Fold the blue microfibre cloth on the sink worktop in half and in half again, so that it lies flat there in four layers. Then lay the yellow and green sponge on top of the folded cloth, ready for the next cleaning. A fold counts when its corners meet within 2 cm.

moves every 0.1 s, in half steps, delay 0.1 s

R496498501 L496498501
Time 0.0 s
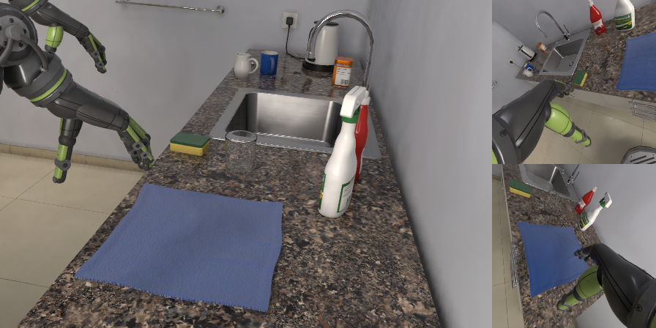C527 R453574390500600501582499558096t515488623i521606624m504606625r487607622l472604602e407574324 L413563476499600501419500442096t515512623i521394624m504394625r487393622l472396602e345518522

hold
Re508516510
R497496499e512526517
Re516528522
Re517528524
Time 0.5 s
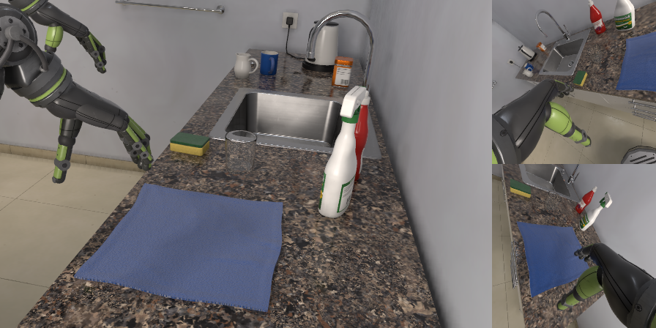C527 R453574390500600501582499558096t515488623i521606624m504606625r487607622l472604602e408576325 L413563476499600501419500442096t515512623i521394624m504394625r487393622l472396602e345518522

Re514530523
Re516528526
R503498508499502498500t500509501i500491501m500491500r500491500l500493504e516516522 L496498499
R519498523500504500500t500512501i500488501m500488500r500488500l500491505e511482502 L492498501
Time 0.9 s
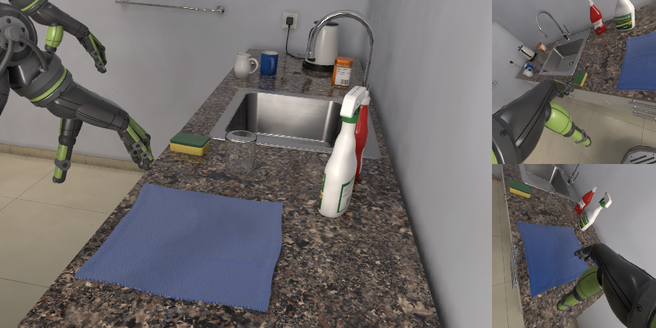C527 R453574390500600501582500558096t515488623i521606624m504606625r487607622l472604602e412582331 L413563476499600501419500442096t515512623i521394624m504394625r487393622l472396602e345517522

R531500534500508500500t500514501i500487500m500488500r500488500l501491504e506454487 L489496504
R533500535502510499500t500512500i500489500m500488500r500488500l501490504 L487494505
R531502534502510499500t500512500i500488500m500488500r500488500l500492502 L485494505
R531502534502512499500t500512500i500488500m500488500r500488500l500484501e506446494 L483494506
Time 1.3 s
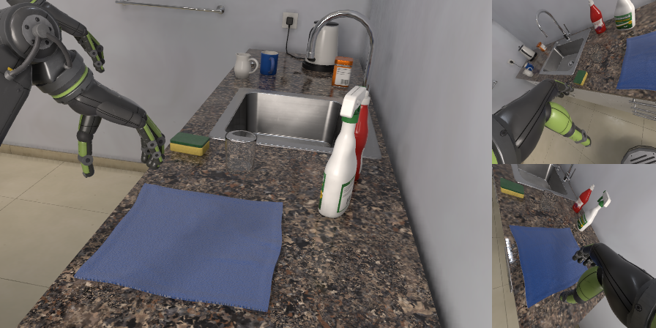C527 R459574396500600501584500554071t515504625i521589625m504591625r488591622l473593608e414575330 L411563477499600501419500442096t515512623i521394624m504394625r487393622l472396602e344518523

R538504535502516499500t500511500i500489500m500488500r500488500e524482521 L481494507
R547506543502520499500t500507500i500497500m500498500r500494500l500495500 L477492508
R553510554502520499500t500501500i500496500m500496500r500496500l500499500 L476492510
R560514562502522499500t500499500i500499500m500499500r500498500l500499500 L469490513
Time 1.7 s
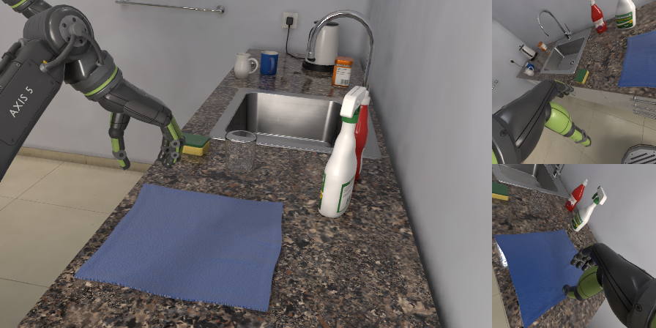C527 R468576404499600502590500543045t515517625i521576625m504578625r488577622l473578609e420571336 L408561478499600501419500442096t515512623i521394624m504394625r487393622l472396602e342517525

R566518568501526497500t501515497i500490499m500494499 L460488514
R569520569501528497500t500503500i500499500m500498500 L457488515
R569522571501528497500t501511498i500495499m500496499 L455488516
R571526568502528499500t499494501i500504500m500500501 L455486516
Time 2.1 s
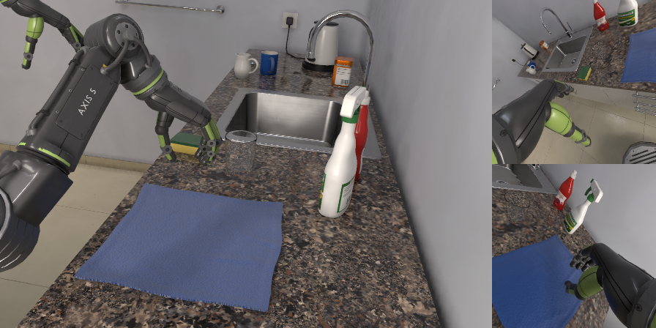C527 R482580418499600503597500526032t516525623i521570625m504574625r488575622l473577609e430577356 L401560481499600501419500442096t515512623i521394624m504394625r487393622l472396602e336516529

R571530568504528499500m500501500 L457486515500500500500
R571532568503528497500 L458488515
R570534567501528497500 L458488515
R567536563502528499500 L460490514
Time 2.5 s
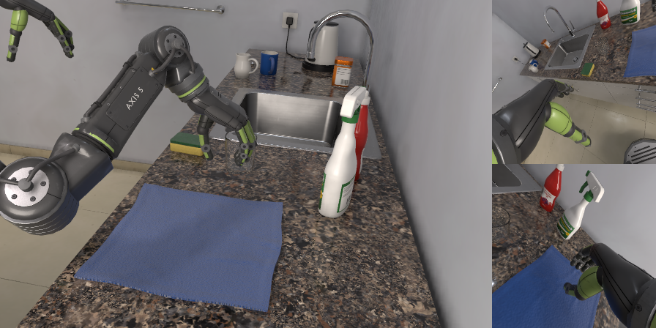C527 R498586433500600504600500506039t515520624i521574625m504574625r488575622l473577609e436578376 L392557484500600500419500442096t515512623i521394624m504394625r487393622l472396602e329516533

R564538560504526499500 L464490513
R555540553503520497500 L470492511e473496507
R547540543501514497500 L475492507
R534540530 L480494505
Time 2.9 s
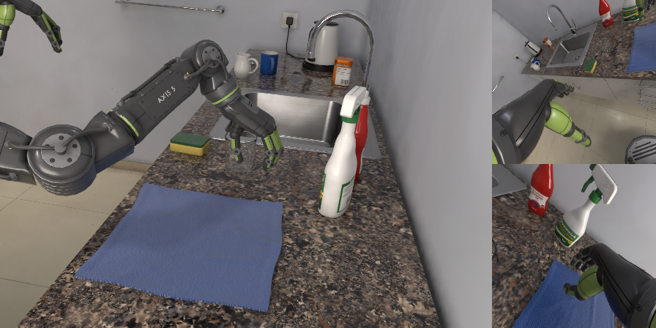C527 R512594447501600505599500488040t515519624i521574625m504575625r488575622l473577609e436574396 L385556487500600500419500442096t515512623i521394624m504394625r487393622l472396602e323515536

R521538518 L488494502
R509526507 L494496500
hold
hold
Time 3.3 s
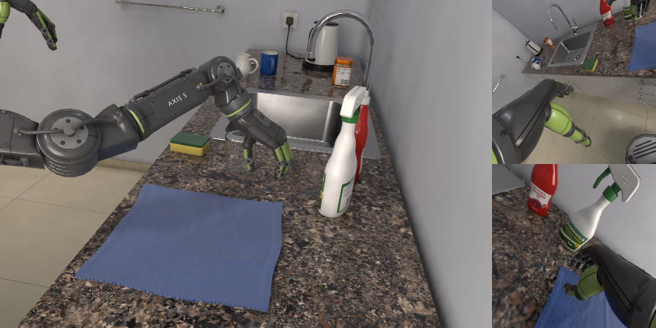C527 R518602452501600505599500485040t515519624i521574625m504575625r488575622l473577609e435572404 L382555488499600500419500442096t515512623i521394624m504394625r487393622l472396602e320515537

hold
hold
hold
R496496499 L496498501
hold
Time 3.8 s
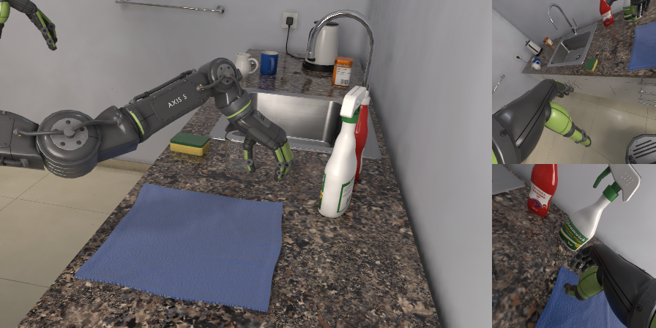C527 R518602452501600505599499485040t515519624i521574625m504575625r488575622l473577609e435573404 L382555487499600500419500442096t515512623i521394624m504394625r487393622l472396602e320515537

hold
R496496499 L496498499
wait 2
R501524497
R507550495
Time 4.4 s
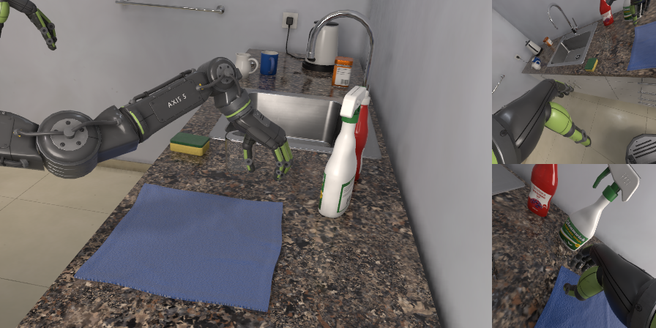C527 R518602452502600505599499485040t515519624i521574625m504575625r488575622l473577609e435573404 L382555488499600500419500442096t515512623i521394624m504394625r487393622l472396602e320515537

R505562496
R503558497
R499550498
R497540499
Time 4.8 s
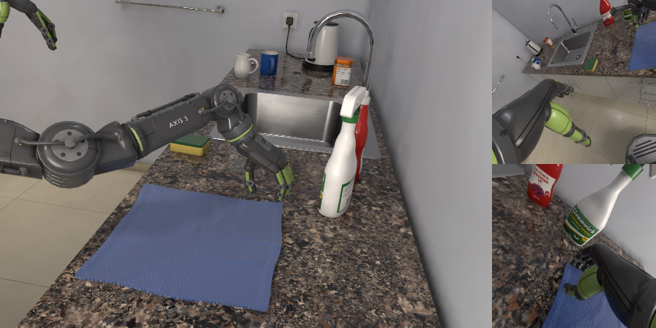C527 R520616451501600505599500484040t515519624i521574625m504575625r488575622l473577609e434578404 L382555488499600500419499442096t515512623i521394624m504394625r487393622l472396602e320515537

R497530499
R497524499
R496514499
Rt501501500m500500501
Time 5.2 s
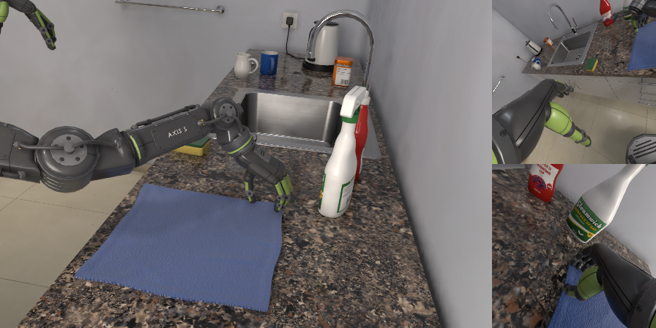C527 R520620451502600506599499485040t514519624i521574625m504574625r488575622l473577609e433580405 L381555487499600500419500442096t515512623i521394624m504394625r487393622l472396602e320515537

hold
hold
Rt501505501i500496501m500496501r500495500l500495500
R495512498t501505500
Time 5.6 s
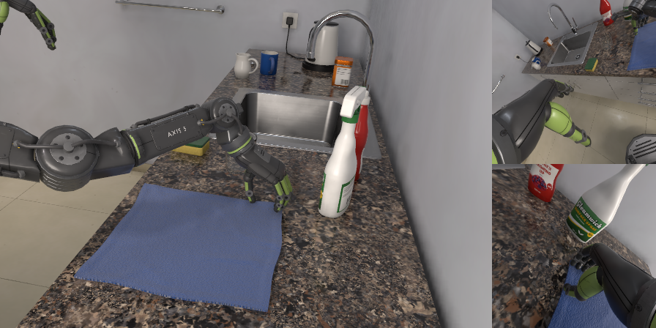C527 R520620451502600506599499485040t514519624i521574625m504574625r488575622l472577609e433580405 L381555488499600500419500442096t515512623i521394624m504394625r487393622l472396602e320515537

R491512499t501505500i500495500m500495500r500495500l500495500
R491512499t501506500i500493500m500495500r500495500l500495500
R491510499i500493500m500495500r500495500l500495500
R490508497t501505500i500494500m500496501r500495500l500495500
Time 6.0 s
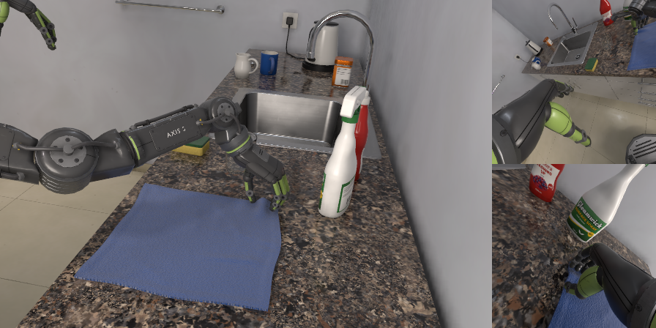C527 R519620452502600506599499485029t514524625i521567626m504568625r488568622l472569609e433581405 L382555488499600500419500442096t515512623i521394624m504394625r487393622l472396602e320515537

R490508497t501506500i500493500m500496501r500494500l500495500
R491506499t501506500i500493500m500495500r500494500l500495500
R491506499t501506500i500493500m500495500r500494500l500495500
R491504499t500506500i500493499m500495500r500494500l500495500
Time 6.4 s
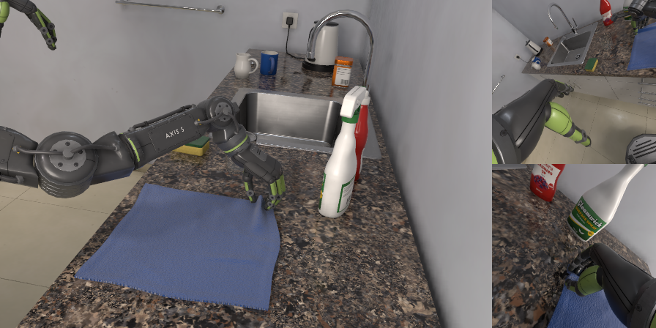C527 R518620452502600505599499485016t515530625i521559626m504562625r488560622l472563609e433582403 L382555488499600500419500442096t515512623i521394624m504394625r487393622l472396602e320515537

R491504499t500506499i500493499m500496500r500494500l500495500
R491504499t500506499i500493499m500496500r500494500l500495500
R493502498t500506500m500496501r500494500l500495500
R495500498i500494499m500496501r500494499l500495500
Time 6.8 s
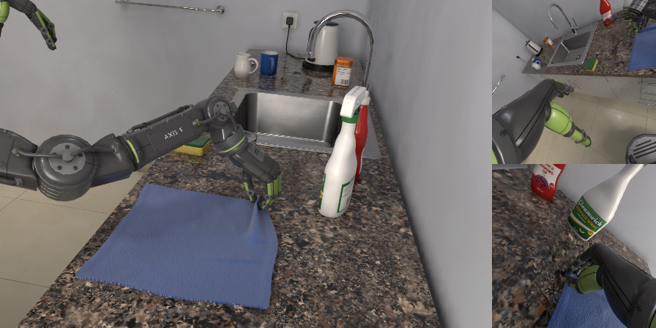C527 R517620452502600505599499485005t515534625i521553626m504556625r487553622l472557609e433583403 L382555488499600500419500442096t515512623i521394624m504394625r487393622l472396602e320515537

R495500498t500507499m500495500r500495499l501495500
R495500498t500502499m500494499l501495500
R495498498i500497499m500494500
R496496499t500506499i499496499m500499500
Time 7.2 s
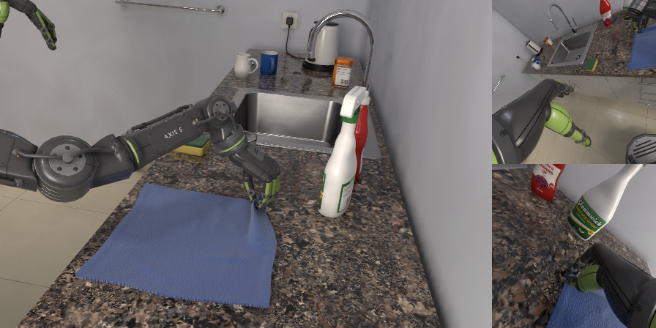C527 R516620452502600505599499484002t515534625i522551626m504551626r487548621l473550609e433583402 L382555488499600500419500442096t515512623i521394624m504394625r487393622l472396602e320515537

R497492499t502522493i498489496m500497497
R496486499t504537484i498481492m501493495
R485472501t506545475i497475487m501489493
R476458504498500501500
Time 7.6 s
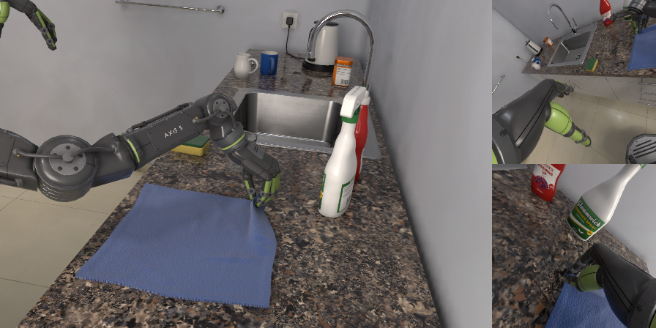C527 R516618452501600505599500484000t514536625i520550625m504551625r487547621l473549609e433583402 L382555488499600500419499442096t515512623i521394624m504394625r487393622l472396602e320515537

R466448506
R458442508
R450440509498500501500e504490488
R444438509
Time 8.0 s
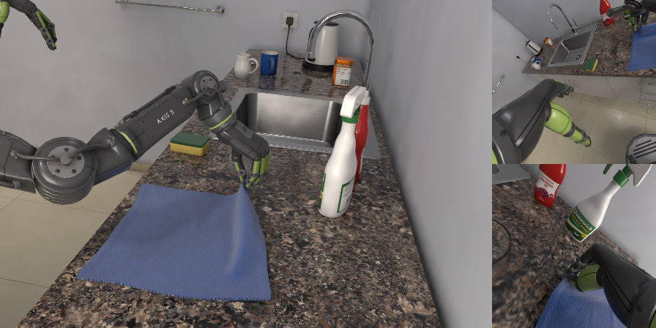C527 R508608453501600504599500484000t515537625i522550626m505551625r487547621l473549609e434582399 L382555488499600500419500442096t515512623i521394624m504394625r487393622l472396602e320515537

R436438512498500501500t506544475m500487493
R431444514
R427454515498500501500
R425470516m496487493
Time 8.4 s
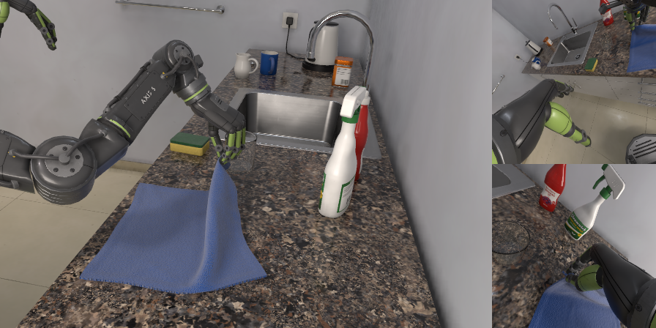C527 R495595456502600503599499484000t517537625i523550626m509552626r487547621l473549609e434581397 L382555488499600500419499442096t515512623i521394624m504394625r487393622l472396602e320515537

R425492516497500503500
R428512513
R434532512
R441546512498500501500
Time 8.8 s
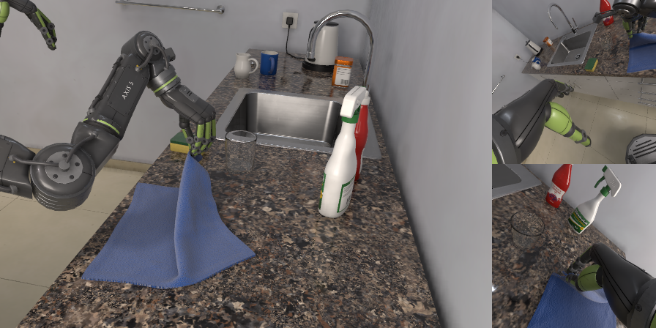C527 R479595459501600502599499484000t516537625i522550626m508552626r487547621l473549609e433584398 L382555488499600500419499442096t515512623i521394624m504394625r487393622l472396602e320515537

R446552510e488534496
R452554508498500501500
R461552505
R470546504
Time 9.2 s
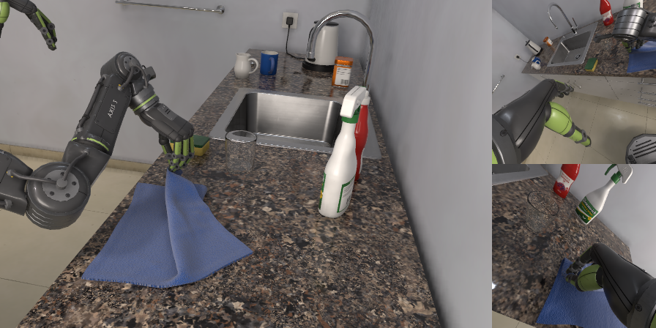C527 R469607461501600500599499484000t516537625i522550626m508552626r487547621l473549609e430592397 L382555488499600500419499442096t515512623i521394624m504394625r487393622l472396602e320515537

R482528502
R494508500501500502500
L497498499
hold
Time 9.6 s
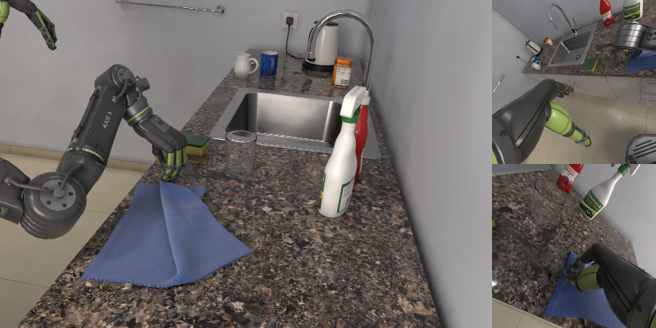C527 R466613462500600500599500484000t516537625i522550626m508552626r487547621l473549609e428597396 L382555488499600500419500442096t515512623i521394624m504394625r487393622l472396602e320515537

hold
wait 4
R487498500
R477498502t505543476e502494499
R482498502t503533484i497484492m496492495r500504501l499504500
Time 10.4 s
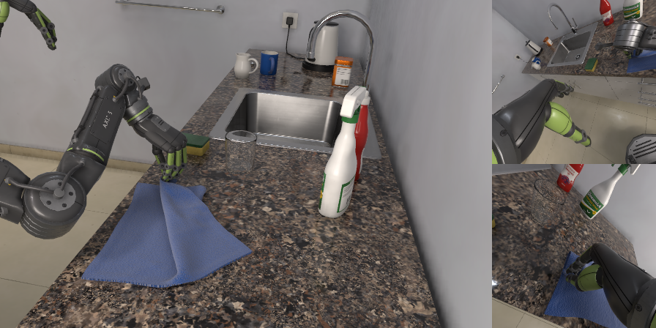C527 R465612462500600500599500484000t516537625i522550626m508552626r487547621l473549609e428597396 L382555488499600500419500442096t515512623i521394624m504394625r487393622l472396602e320515537

Rt500511495i498500498m496504498r500508500l499511501
Rt499494499i499512500m498512499r500512500l499513500
Rt500490500i500512499m500512500
Rt500488500i500511499m500510500r500510500l501506499
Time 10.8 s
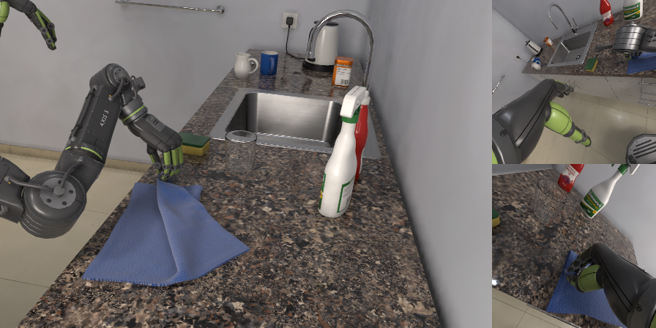C527 R463613462500600500599500484003t515538624i521556626m504557625r487555621l472559610e428596396 L382555488499600500419500442096t515512623i521394624m504394625r487393622l472396602e320515537

Rt500494501i500505500m499503501l501505500
Rt500499500i500500501
R497496499i500498500m500498500
R494486502e515474495
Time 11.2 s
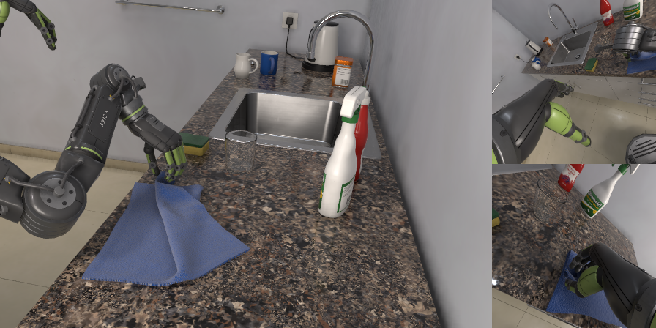C527 R463612462500600500599500484023t515528624i521566626m504566626r487565621l473566609e428596396 L382555488499600500419499442096t515512623i521394624m504394625r487393622l472396602e320515537

R494474500t500495500i500505500m500505500r500506500l500506500e525452487
R503466484t500490500i500511500m500511500r500511500l500511500e523456481
R515464469l500510500e516468473
R526468455e512478462
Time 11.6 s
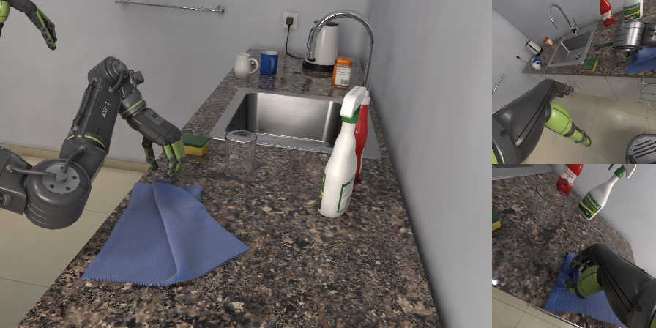C527 R463608461500600500599500484031t515524624i521570625m504570625r487571621l473572609e432589393 L382555488499600500419500442096t515512623i521394624m504394625r487393622l472396602e320515537

R535470443
R541476430
R547480422
R547484418
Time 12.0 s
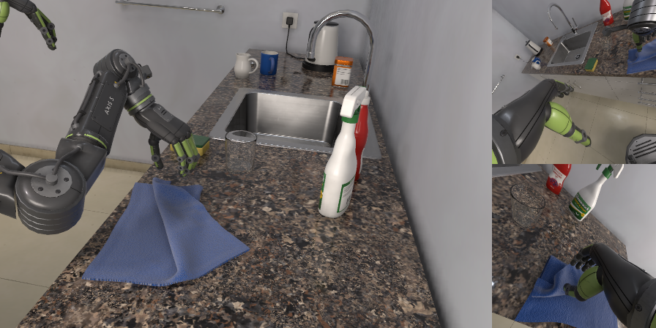C527 R471602449500600501599500484041t515519624i521575625m504575625r487576621l473578609e434585383 L382555488499600500419499442096t515512623i521394624m504394625r487393622l472396602e320515537

R549486417
R549488417497500499500e493480432
R549490417
R547492422
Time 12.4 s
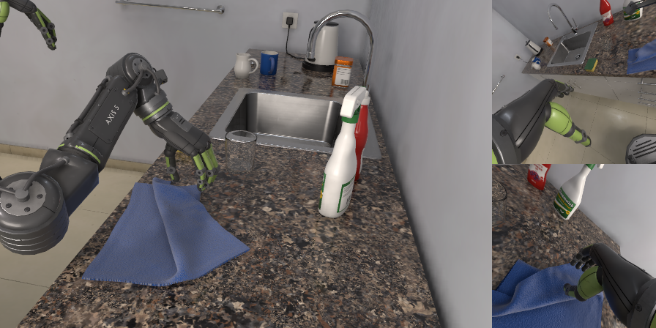C527 R482600431500600500599500484041t515519624i521575625m504575625r487576621l473578609e433582368 L382555487499600500419500442096t515512623i521394624m504394625r487393622l472396602e320515537

R544494427
R540496433
R533498442
R526504453
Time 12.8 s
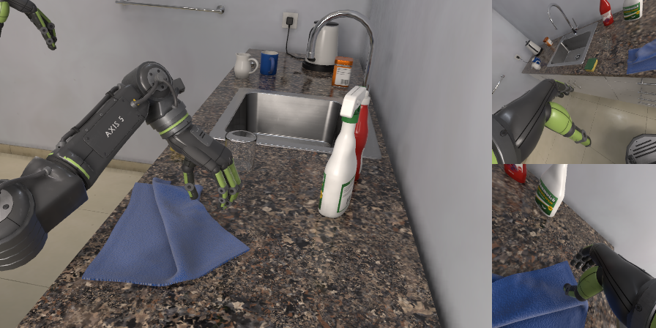C527 R492599414500600500599500484041t515519624i521575625m504575625r487576621l473578609e430579357 L382555487499600500419500442096t515512623i521394624m504394625r487393622l472396602e320515537

R520506466
R510504481
hold
hold
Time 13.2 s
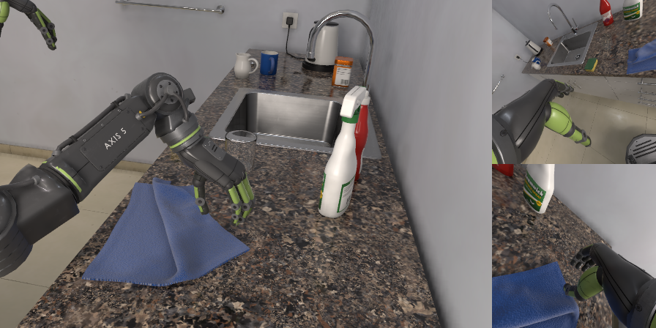C527 R497601406500600500599500484041t515519624i521575625m504575625r487576621l473578609e429578352 L382555487499600500419500442096t515512623i521394624m504394625r487393622l472396602e320515537

R496496501
hold
hold
hold
R496496501
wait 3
R505520513500496500500
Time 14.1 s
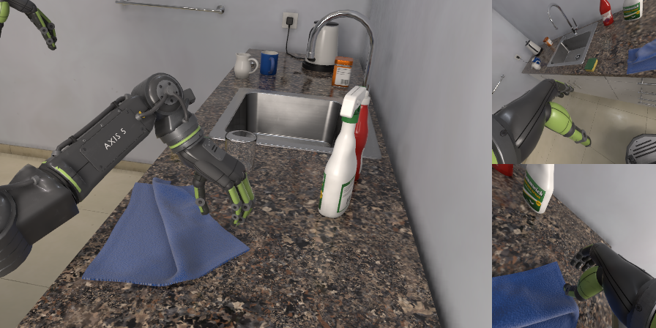C527 R497600407500600500599500484041t515519624i521575625m504575625r487576621l473578609e429578352 L382555487499600500419500442096t515512623i521394624m504394625r487393622l472396602e320515537

R511544526500492500500
R512558528500492500500
R510558522500494500500
R507552513500496500500
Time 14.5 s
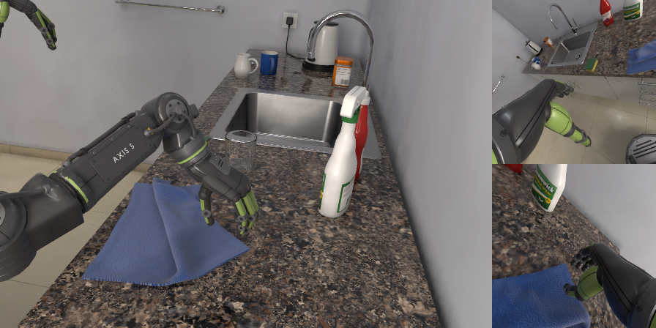C527 R500610411500600500599500489041t515519624i521575625m504575625r487576621l473578609e429581355 L382555488499600500419500442096t515512623i521394624m504394625r487393622l472396602e320515537

R500544506e496510499
R499532503
R496522501t500505500i500496500m500495500r500495500l500496500
R494512502
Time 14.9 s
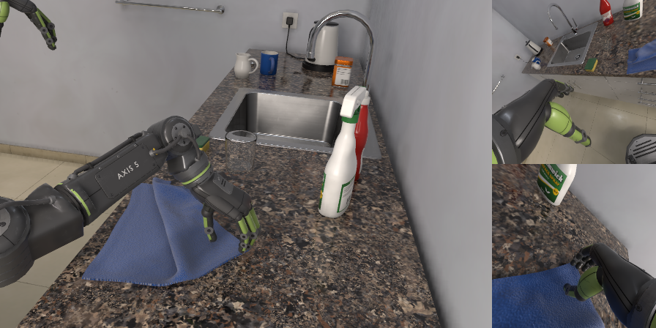C527 R501620413500600500600500490041t515519624i521575625m504575625r487576621l473578609e428584355 L382555487499600500419500442096t515512623i521394624m504394625r487393622l472396602e320515537

Ri500495500m500495500r500495500l500496500
R494500500t500504500i500496500m500495500r500495500l500496500
R492500501i500496500m500495500r500495500l500495500
R490500501t500504500i500496500m500495500r500495500l500495500
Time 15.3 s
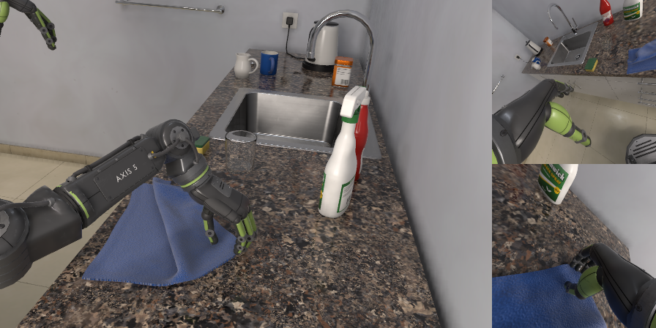C527 R500620413500600500600500490029t515524624i521569625m504568625r487569621l473572609e428585355 L382555487499600500419500442096t515512623i521394624m504394625r487393622l472396602e320515537

R489500500t501504500i500496500m500495500r500495500l500495500
R491500499500500500500t501504500i500496500m500495500r500495500l500495500
R492500501t500504500i500496500m500495500r500495500l500495500
R490500501t500504500i500496500m500495500r500495500l500495500
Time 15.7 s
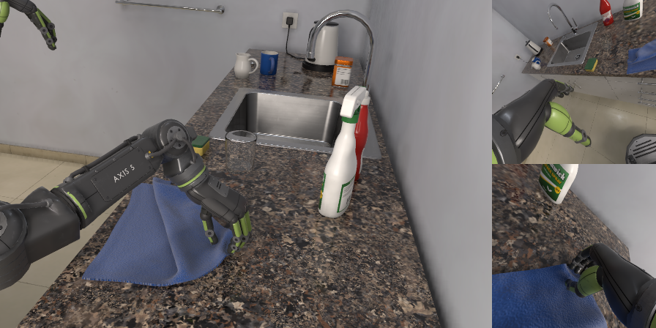C527 R499620413500600500600500490019t515529624i521564625m504562625r487562621l472565609e427585354 L382555487499600500419499442096t515512623i521394624m504394625r487393622l472396602e320515537

R490500501t500504500i500496500m500495500r500495500l500494500
R492500501t500504500i500496500m500495500r500495500l500494500
R492500501t500504500i500496500m500495500r500495500l500494500
R492500501t500504500i500496500m500495500r500495500l500494500
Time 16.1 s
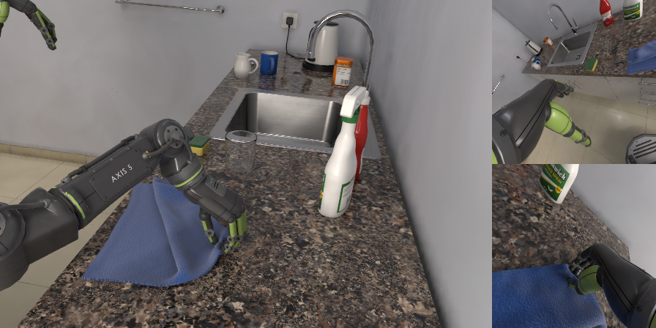C527 R498620413500600500599500490009t515534624i521559625m504556625r487556622l472558609e427585354 L382555487499600500419500442096t515512623i521394624m504394625r487393622l472396602e320515537

Rt500504500i500495500m500495500r500495500l500494500
R494498500t500505500i500495500m500495500r500495500l500494500
Rt500506500i500495500m500494500r500495500
R496496499t500507499i500494499
